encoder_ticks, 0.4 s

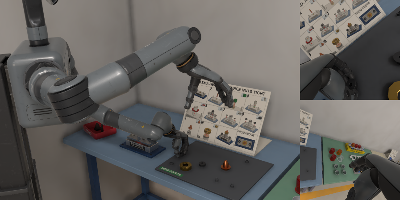R joints 49 92 -32 109 -99 71 -145, 543 -269 439, 0 0 -100, 100 0 0, 96, tips 17 -13 122, 29 106 123, 6 107 125, -18 107 121. L joints 13 19 -39 80 -15 -73 86, 561 196 17, 0 0 -100, -77 -64 0, 22, tips 17 -27 123, 25 -65 125, 6 -65 124, -13 -41 59. Torso joints 817. Camera 230 -1270 853, 13 93 -35, 98 -16 -7
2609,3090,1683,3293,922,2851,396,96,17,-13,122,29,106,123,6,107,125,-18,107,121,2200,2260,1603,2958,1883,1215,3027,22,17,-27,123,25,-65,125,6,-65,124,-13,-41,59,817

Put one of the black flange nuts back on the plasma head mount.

2610,3091,1684,3295,922,2851,397,96,17,-13,122,29,106,124,6,107,125,-18,107,121,2174,2298,1623,3076,1903,1147,2990,7,18,-37,121,24,-58,123,6,-61,123,-13,-42,57,817
